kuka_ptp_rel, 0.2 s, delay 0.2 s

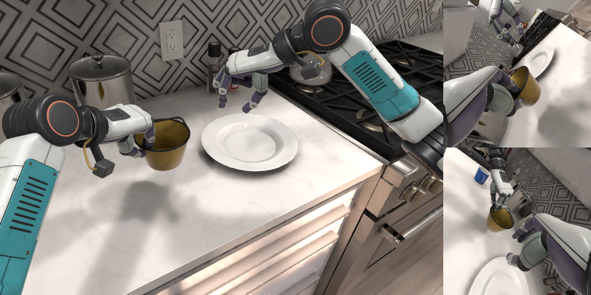R joints 70 33 -38 98 67 -81 -3, 601 -90 216, 20 8 -98, 63 75 20, 34, tips 15 23 122, 23 72 123, 6 72 123, -9 31 78, -18 32 70. L joints 66 37 -44 85 87 -64 -39, 636 99 144, 28 -22 -93, -31 90 -31, 0, tips 16 -40 122, 24 -55 121, 9 -53 123, -8 -29 64, -17 -31 56. Torso joints 405. Camera 159 218 520, 67 -42 -61, -51 -86 3

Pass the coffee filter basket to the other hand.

R: PTP_REL {A1 -0.57, A2 -0.64, A3 0.10, A4 -1.91, A5 2.50, A6 1.12, A7 -6.32}
R: GRIP(34.1)
L: PTP_REL {A1 -0.11, A2 -0.84, A3 -0.78, A4 2.33, A5 -2.70, A6 0.97, A7 3.78}
